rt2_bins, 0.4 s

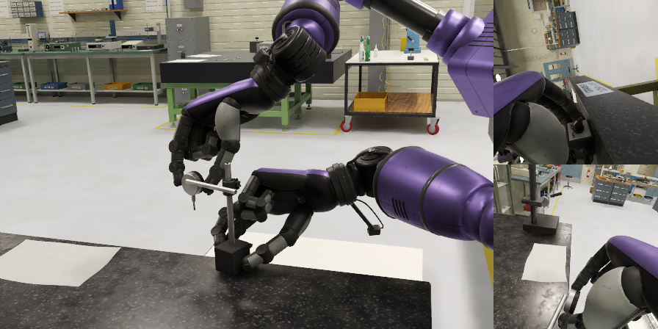R 832 -483 180, 41 15 -90, 47 -88 7, 30, tips 26 44 217, 27 122 220, 12 79 109, -18 75 98, -39 73 89. L 780 -397 33, 85 19 -48, -27 96 -11, 51, tips 27 -45 217, 42 -121 219, 11 -122 219, -18 -75 98, -39 -74 90. Camera 1191 498 518, -42 -86 -29, -89 45 -4

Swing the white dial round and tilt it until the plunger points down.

0 128 128 128 128 128 128 187 128 122 128 128 134 128 127 127 140 128 126 135 129 126 135 128 128 128 128 128 128 140 128 136 129 128 121 128 128 121 128 128 131 136 129 131 134
